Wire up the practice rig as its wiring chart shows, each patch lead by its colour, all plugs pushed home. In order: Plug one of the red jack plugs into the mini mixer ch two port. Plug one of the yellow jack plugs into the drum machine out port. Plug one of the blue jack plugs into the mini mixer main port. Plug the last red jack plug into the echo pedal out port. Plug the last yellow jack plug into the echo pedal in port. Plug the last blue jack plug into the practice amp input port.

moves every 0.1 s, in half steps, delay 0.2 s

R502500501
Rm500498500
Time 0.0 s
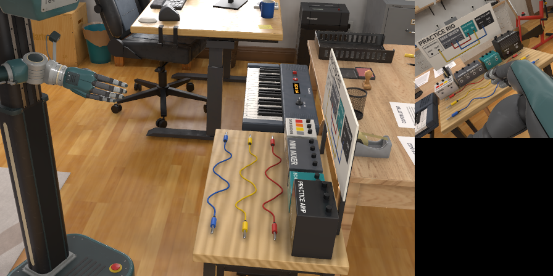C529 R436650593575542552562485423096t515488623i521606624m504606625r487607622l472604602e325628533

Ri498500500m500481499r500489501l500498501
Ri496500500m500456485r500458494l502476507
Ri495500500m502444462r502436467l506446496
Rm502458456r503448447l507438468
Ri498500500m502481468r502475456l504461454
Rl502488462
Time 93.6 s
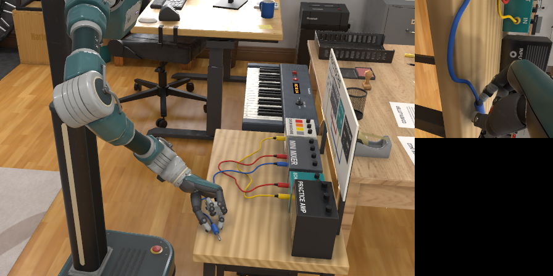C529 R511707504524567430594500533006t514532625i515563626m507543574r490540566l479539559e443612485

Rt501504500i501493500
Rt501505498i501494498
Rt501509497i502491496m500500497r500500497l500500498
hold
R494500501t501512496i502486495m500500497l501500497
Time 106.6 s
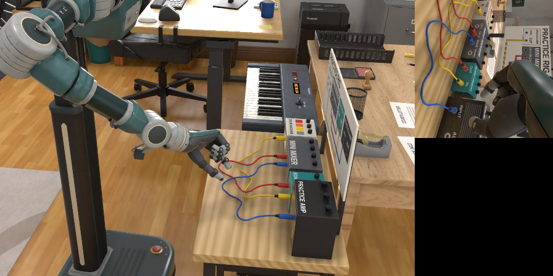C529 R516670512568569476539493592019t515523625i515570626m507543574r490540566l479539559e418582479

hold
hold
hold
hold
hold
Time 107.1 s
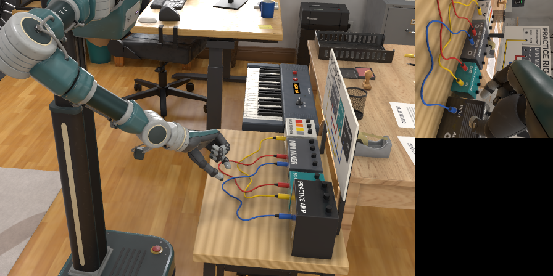C529 R516670512568569476539493592019t515523625i515570626m507543574r490540566l479539559e418582479

done
